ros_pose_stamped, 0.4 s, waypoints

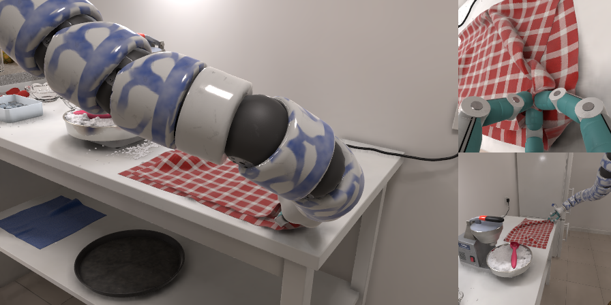R 509 -617 40, 68 48 -55, -29 -52 -81, 2, tips 0 -10 144, 8 4 143, -7 4 143. Camera -137 -893 406, 78 51 -36, 56 -83 3
pose: {position: {x: 0.5086, y: -0.6173, z: 0.0396}, orientation: {x: -0.828, y: 0.300, z: -0.270, w: 0.388}}
gripper: {position: 0.0018}
thumb: {thumb_x: 0.0000, thumb_y: -0.0099, thumb_z: 0.1436}
index: {index_x: 0.0080, index_y: 0.0041, index_z: 0.1432}
middle: {middle_x: -0.0070, middle_y: 0.0036, middle_z: 0.1433}

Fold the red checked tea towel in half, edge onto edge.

pose: {position: {x: 0.4983, y: -0.6399, z: 0.0309}, orientation: {x: -0.829, y: 0.300, z: -0.270, w: 0.388}}
gripper: {position: 0.0301}
thumb: {thumb_x: 0.0000, thumb_y: 0.0151, thumb_z: 0.1259}
index: {index_x: -0.0227, index_y: -0.0135, index_z: 0.1147}
middle: {middle_x: 0.0240, middle_y: -0.0142, middle_z: 0.1138}
